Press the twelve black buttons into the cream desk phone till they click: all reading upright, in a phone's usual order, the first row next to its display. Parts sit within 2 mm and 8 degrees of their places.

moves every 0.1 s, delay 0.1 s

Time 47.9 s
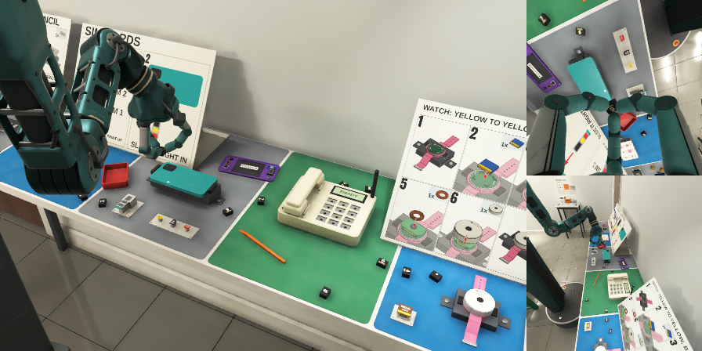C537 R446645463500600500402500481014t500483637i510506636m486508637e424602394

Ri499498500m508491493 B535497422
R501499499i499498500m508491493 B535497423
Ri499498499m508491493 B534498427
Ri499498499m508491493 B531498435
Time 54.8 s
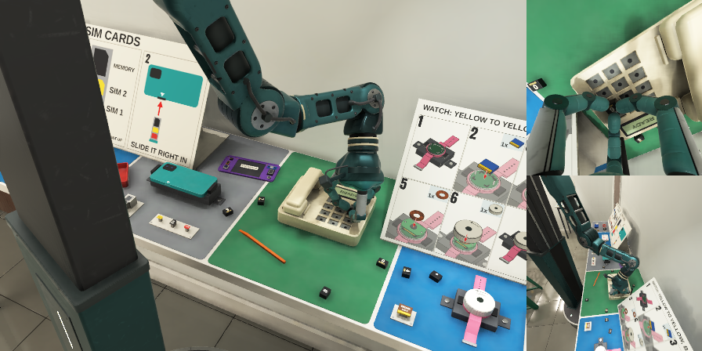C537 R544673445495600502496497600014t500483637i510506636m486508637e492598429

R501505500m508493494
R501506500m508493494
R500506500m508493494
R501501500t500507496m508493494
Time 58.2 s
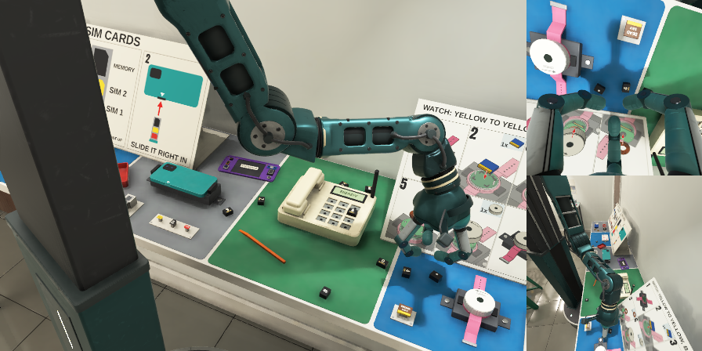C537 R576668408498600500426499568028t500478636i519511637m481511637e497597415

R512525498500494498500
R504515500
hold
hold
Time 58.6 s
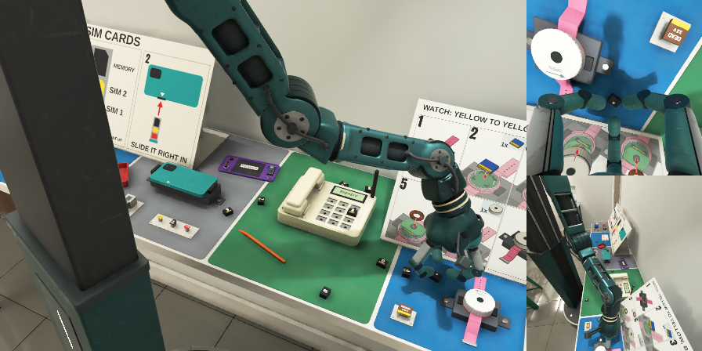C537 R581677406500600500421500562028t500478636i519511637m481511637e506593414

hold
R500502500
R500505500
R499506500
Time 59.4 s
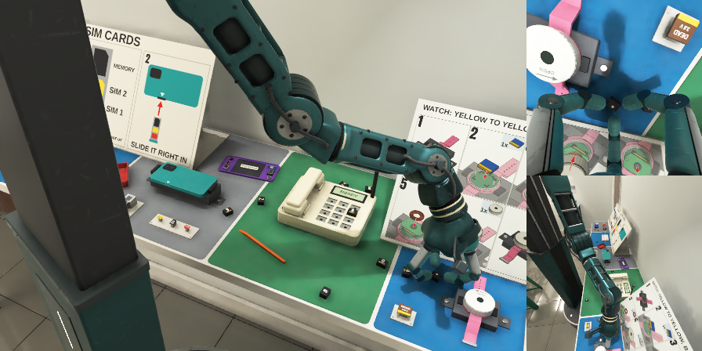C537 R580679406500600500422500562028t500478636i519511637m481511637e507592414

R500504500
R500502500
hold
hold
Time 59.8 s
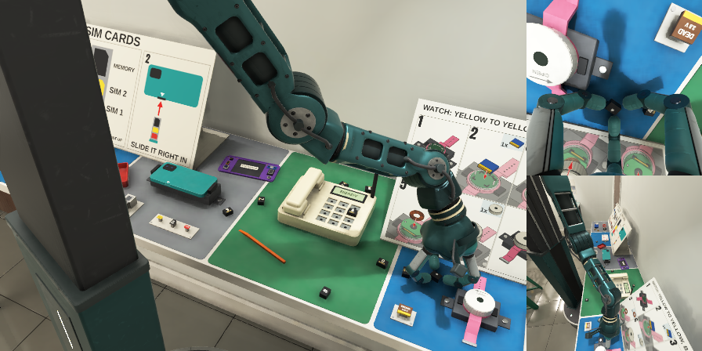C537 R580681406500600500421500562028t500478636i519511637m481511637e509591414

Rt500503500i498499500m502499500
Rt500506500i496497500m504497500
hold
Rt500504500i495497500m504497500
Rt500503500i495497500m505497500
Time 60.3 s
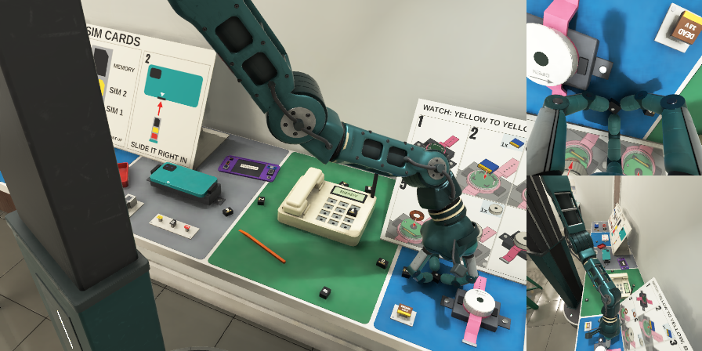C537 R580681406500600500421500562019t500483636i516509637m484509637e509591414

Rt500503500
Rt500499500i499499499m501499499
Rt500501498i495497496m504497496
Rt500503497i493496494m507496494
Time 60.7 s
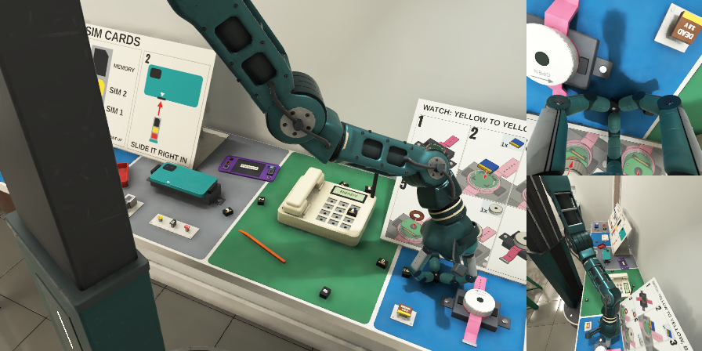C537 R580681406500600500421500562016t500484637i514508637m485508638e509591414

Rt500505497i492495494m509495494
hold
Rt500504497
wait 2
R500496501
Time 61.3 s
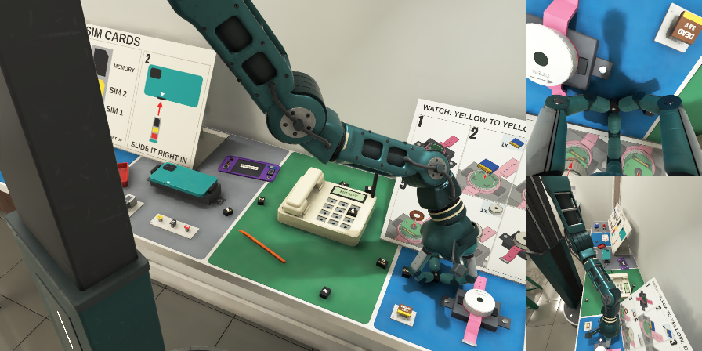C537 R580681406500600500421500562016t500484636i514508637m485509637e509591414

R498491501
R493480504500499500500
R485470509500498500500
R470469519500496500500
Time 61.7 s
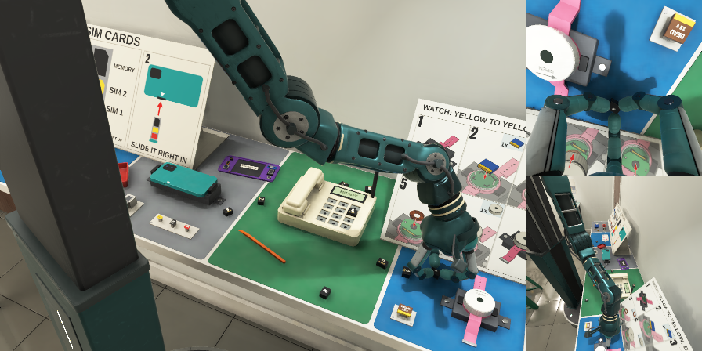C537 R579677407500600500421500562016t500484636i514508637m485509637e504594414

R456476527500494501500
R447487534500492501500
R444495537500491501500
R442500539500491501500
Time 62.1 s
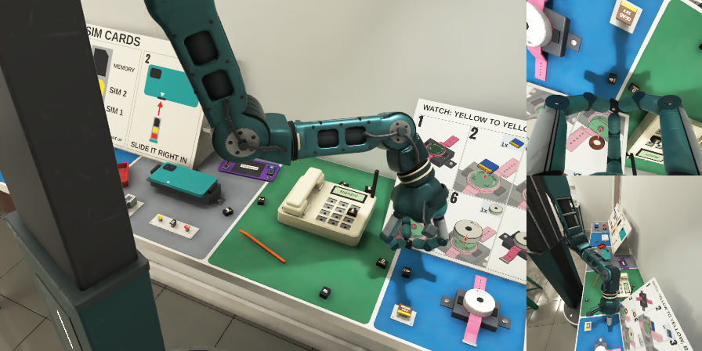C537 R564667417501600500417501555016t500484636i514508637m485509637e484602415

R443501539501492501500
R445501536501492501500
R450502532501493501500
R461505524500494501500
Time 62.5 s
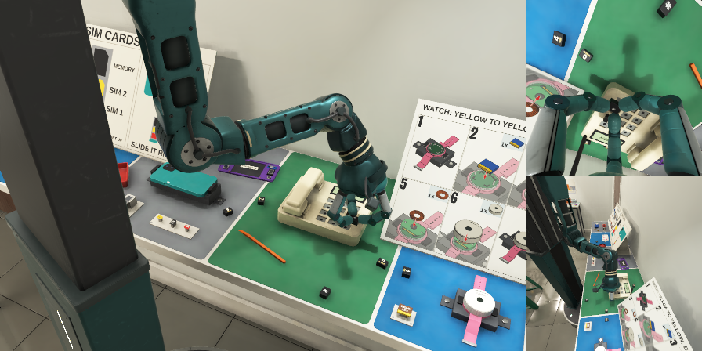C537 R540666433501600500410501545016t500484636i514508637m485509637e465604412

R473509516500496501500
R486510508
R495508503
R499504501
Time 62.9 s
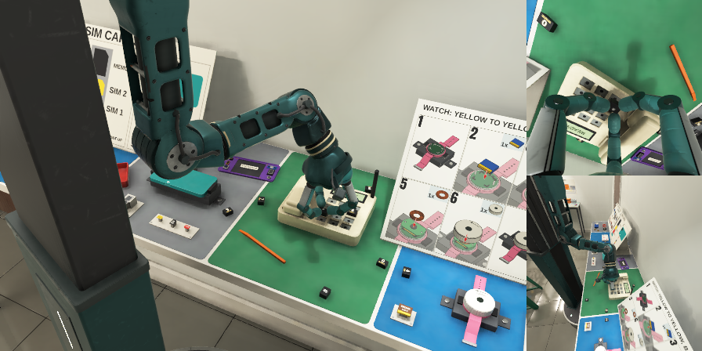C537 R528669441500600499408501539016t500484635i514508637m485509637e459604408

R500501501
hold
hold
hold
R500502500
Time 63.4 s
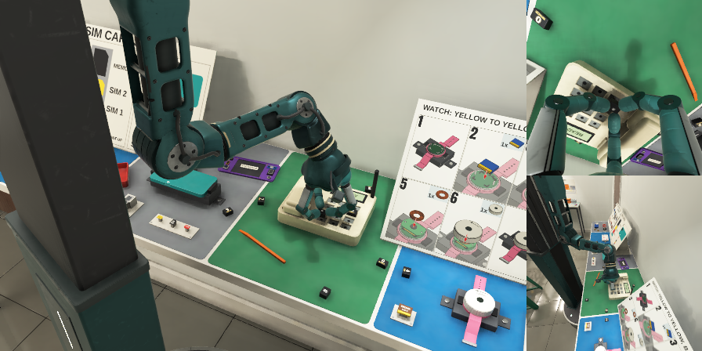C537 R528670441500600499408500539016t500484635i514508637m485509637e460604409

R500504500
R500504500
R500504500
R500504500
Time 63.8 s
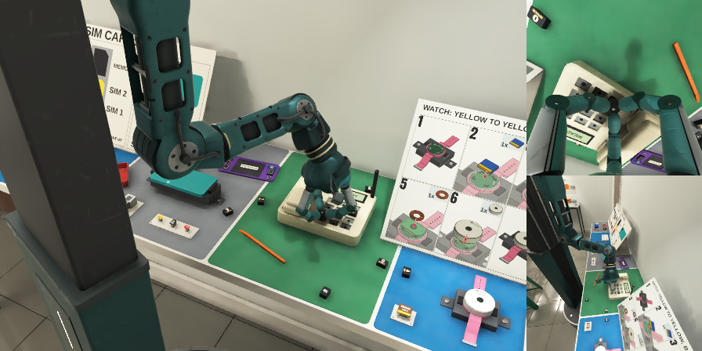C537 R528671441500600500408500539016t500484635i514508637m485509637e460604409

R500503500
R500502499
R500502499
R499503499
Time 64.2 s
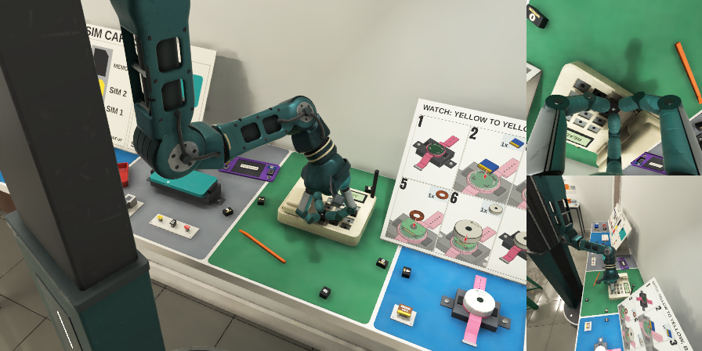C537 R528673441500600500408500539016t500484635i514508637m485509637e460604409

R500500500500500500500
hold
R500500499
Rt500504498m510495492
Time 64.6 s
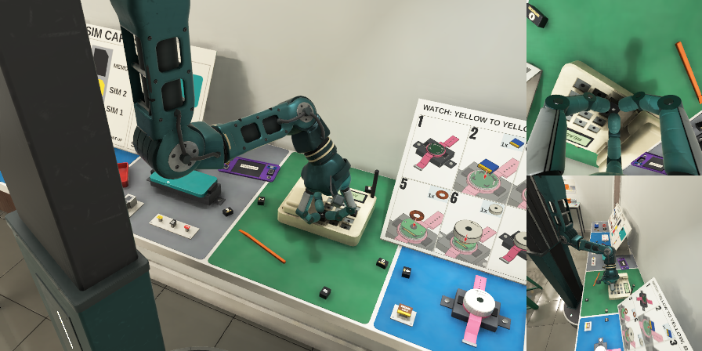C537 R528673441500600500408500539016t500484635i514508637m485509637e460604409

hold
hold
hold
R499501499
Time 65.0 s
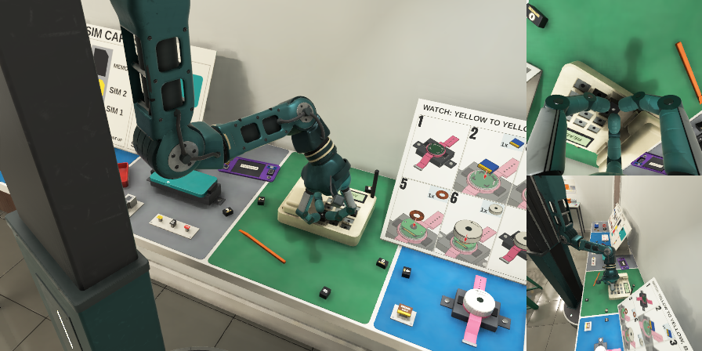C537 R528673441500600500408500539016t500484636i514508637m485509637e460604409

R499502500
R499504500
R499505499
R500505499
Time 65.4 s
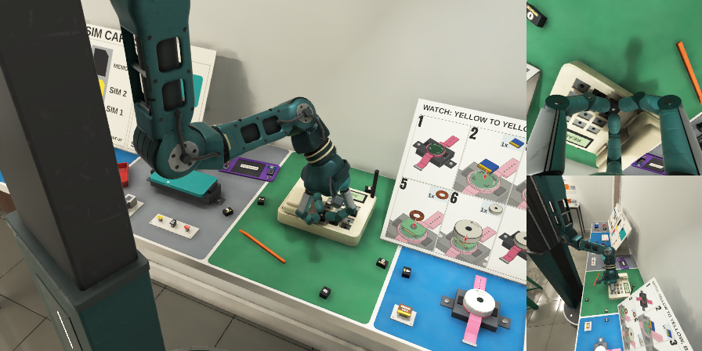C537 R528673441500600500408500539016t500484635i514508637m485509637e460604409

R500507499
R500508499
R501500500500500500500
R500500500t500503499i492496495m510495494
